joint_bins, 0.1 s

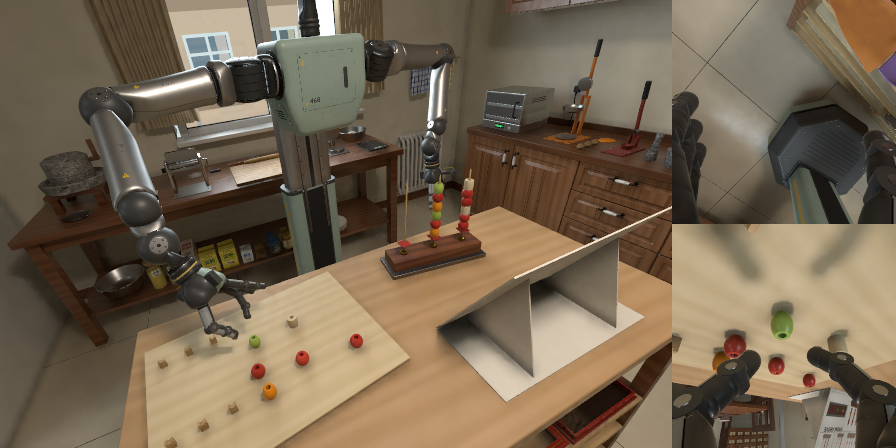R joints 84 89 -120 94 -27 17 -34, 462 -501 921, 41 36 -84, -66 75 0, 37, tips 0 -28 145, 23 102 129, 0 27 147, -23 101 131. L joints 58 93 -128 122 -12 -30 -146, 207 440 810, 17 2 -99, 49 -87 7, 126, tips 0 76 145, 23 -74 147, 0 -74 147, -23 -74 147. Torso joints 856. Base. Camera 1011 -546 1431, -75 44 -50, 55 83 -9

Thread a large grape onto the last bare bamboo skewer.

127 126 128 127 130 127 129 75 128 128 128 128 128 128 128 128 128 128 128 128 128 128 128 128 128 128 128 255 128 128 128 128 128 128 128 128 128 128 128 128 128 128 128 128
